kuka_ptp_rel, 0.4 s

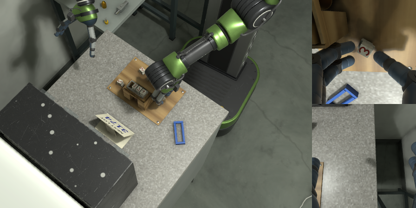R joints 34 -2 100 50 -89 47, 532 -373 170, 63 -8 -78, -5 -100 6, 126, tips 0 -75 146, 12 74 147, -12 74 147. L joints -29 25 50 9 -104 11, 500 -30 36, 14 -11 -98, -95 28 -16, 26, tips 0 22 145, 12 -21 146, -12 -20 146. Torso joints 843. Camera 1011 249 1324, -34 -21 -92, -52 86 0

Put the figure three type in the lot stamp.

L: PTP_REL {A1 0.00, A2 0.03, A3 -0.05, A4 0.00, A5 0.02, A6 -0.01}
L: GRIP(19.1)
L: SET_thumb({thumb_x 0.0, thumb_y -3.0, thumb_z 0.0})
L: SET_index({index_x 0.0, index_y 5.0, index_z 0.1})
L: SET_middle({middle_x 0.0, middle_y 4.1, middle_z 0.1})
